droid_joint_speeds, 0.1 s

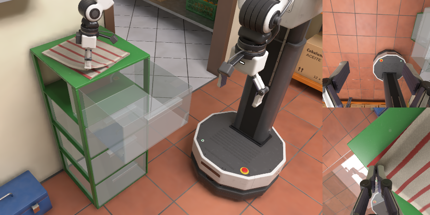R joints 99 10 41 -2 -48 25, 759 -368 935, 17 -3 -99, -56 -83 -7, 2. L joints 127 0 67 0 -59 0, 680 248 1112, 0 0 -100, 0 -100 0, 96. Torso joints 752. Camera 1257 534 1580, -54 -53 -65, -72 69 4

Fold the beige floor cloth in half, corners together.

[-0.01, -0.01, -0.01, 0.00, 0.01, 0.01, 1.00, 0.00, 0.00, 0.00, 0.00, 0.00, 0.00, 0.00, -0.001]
